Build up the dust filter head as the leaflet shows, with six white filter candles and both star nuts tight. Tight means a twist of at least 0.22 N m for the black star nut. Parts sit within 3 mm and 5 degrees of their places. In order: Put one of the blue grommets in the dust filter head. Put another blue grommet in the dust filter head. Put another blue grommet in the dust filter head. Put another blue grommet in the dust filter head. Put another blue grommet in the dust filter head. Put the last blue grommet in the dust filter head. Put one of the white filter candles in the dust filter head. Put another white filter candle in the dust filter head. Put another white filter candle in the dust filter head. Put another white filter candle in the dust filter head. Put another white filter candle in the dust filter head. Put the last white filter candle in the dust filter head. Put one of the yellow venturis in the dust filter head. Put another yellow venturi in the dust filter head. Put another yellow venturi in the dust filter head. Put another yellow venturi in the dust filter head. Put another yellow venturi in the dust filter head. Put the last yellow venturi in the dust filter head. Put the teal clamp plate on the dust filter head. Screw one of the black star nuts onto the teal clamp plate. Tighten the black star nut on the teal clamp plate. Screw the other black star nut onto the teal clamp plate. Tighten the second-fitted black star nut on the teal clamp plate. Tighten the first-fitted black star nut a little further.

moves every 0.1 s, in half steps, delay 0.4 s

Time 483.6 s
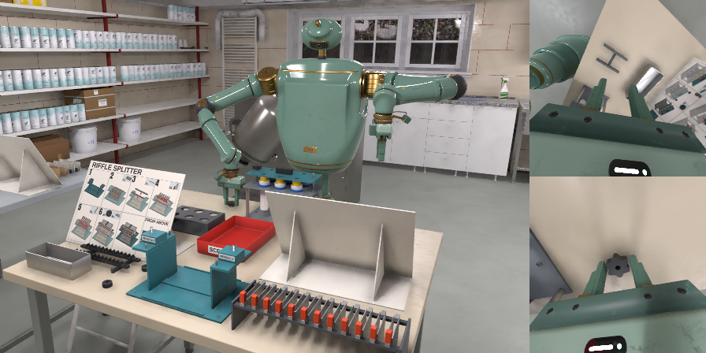C516 R464668714500600500410500543041e432568762 L603598641500600500489500401040e670535665

hold
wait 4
R500492500
R500480500
R500466500
R500454500500498500500
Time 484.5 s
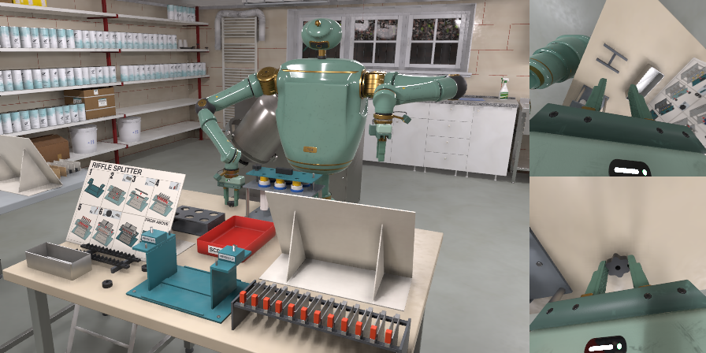C516 R464667714500600499410500543036e432568762 L603598641500600500489500401040e670535665

R503438500500492500500
R504428501501486498500
R502424501503476500500
R499424502502468501500
R500424500500464500500
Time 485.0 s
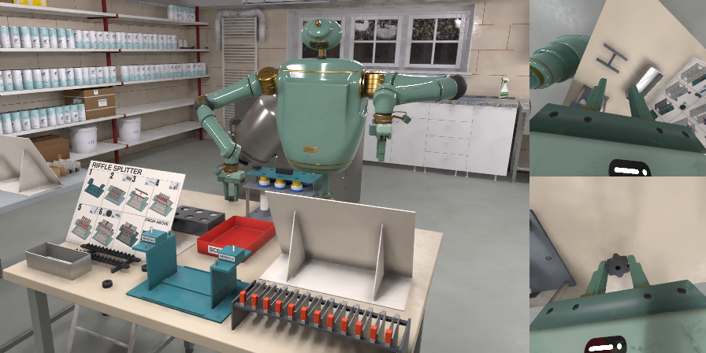C516 R464660714500600499409500542036e430565764 L603598641500600500489500401040e670535665

R504424498501462498500e492458509
R501422498501462498500
R500424500500464500500
R502424501502464501500
R503424500502462501500
